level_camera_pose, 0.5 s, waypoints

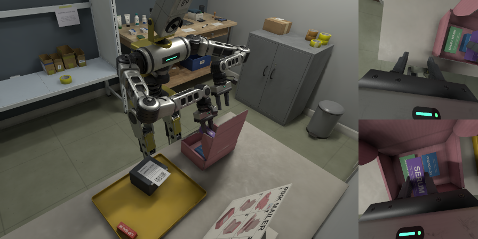R 172 723 812, 22 93 -29, -77 -2 -63, 31. L 265 682 985, 24 93 -29, -77 0 -64, 50. Base. Camera 1684, 3 62 78, 100 -4 0
R543681453522593471423498437031 L566671496524593471423500436050 B500500500

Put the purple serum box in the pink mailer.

R551681456523593471422499437021 L566670496524593471423500436050
